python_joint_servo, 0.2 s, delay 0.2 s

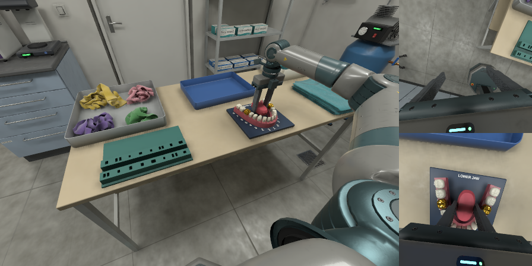R joints 83 72 -78 83 -93 95 19, 573 -605 60, 0 0 -100, -13 -99 0, 51. L joints 118 71 -86 116 113 -113 69, 441 421 264, 0 0 -100, 33 -94 0, 128. Torso joints 628. Base. Head -28 44. Camera 127 -39 517, 64 -33 -69, -46 -89 0
right.servo_j([1.457, 1.255, -1.367, 1.457, -1.623, 1.657, 0.323])
right.gripper.move(0.051)
left.servo_j([2.057, 1.247, -1.503, 2.030, 1.967, -1.966, 1.207])
left.gripper.move(0.128)
torso.move(0.628)
base.move(0.000, 0.000, 0.000)
head.move(-0.481, 0.764)

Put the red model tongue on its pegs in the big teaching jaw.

right.servo_j([1.453, 1.256, -1.367, 1.460, -1.623, 1.653, 0.326])
right.gripper.move(0.041)
head.move(-0.480, 0.763)
